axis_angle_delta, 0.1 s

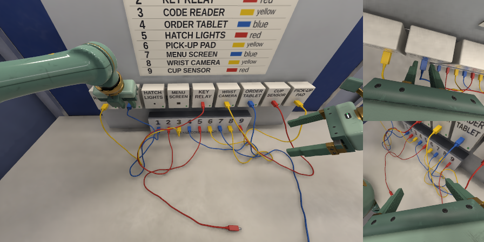R 392 -323 211, 35 54 -77, 83 -55 0, 108. L 577 168 198, 46 -1 -89, -2 -100 0, 29. Base. Head -3 44. Camera 172 -4 499, 72 -4 -70, -5 -100 0

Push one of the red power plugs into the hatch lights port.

right position: 0.0 0.0 0.0
left position: -0.5 0.0 1.0
base: 0.0 0.0 0.0
